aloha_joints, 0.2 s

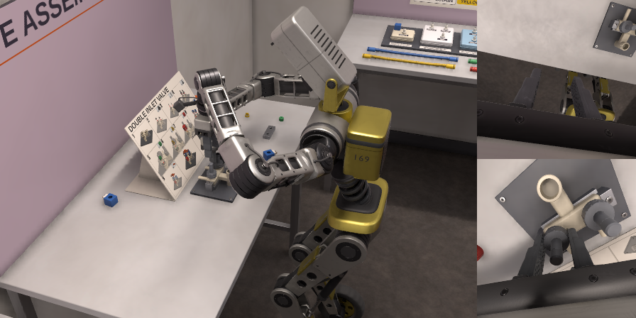R joints 82 7 -81 86 -99 97 99, 423 37 69, 0 0 -100, 36 93 0, 33. L joints 144 64 -104 109 -56 115 -130, 321 300 323, 0 0 -100, 1 -100 0, 44. Torso joints 382. Base. Camera -211 1453 1190, 30 -76 -58, -94 -35 -2
[2.514, 1.125, -1.820, 1.897, -0.975, 2.003, -2.276, 0.40, 1.429, 0.125, -1.421, 1.509, -1.721, 1.691, 1.733, 0.30, 0.382, 0.000, 0.000, 0.000]

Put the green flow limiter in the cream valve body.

[2.515, 1.124, -1.819, 1.898, -0.975, 2.003, -2.275, 0.40, 1.413, 0.125, -1.403, 1.514, -1.738, 1.707, 2.195, 0.21, 0.382, 0.000, 0.000, 0.000]
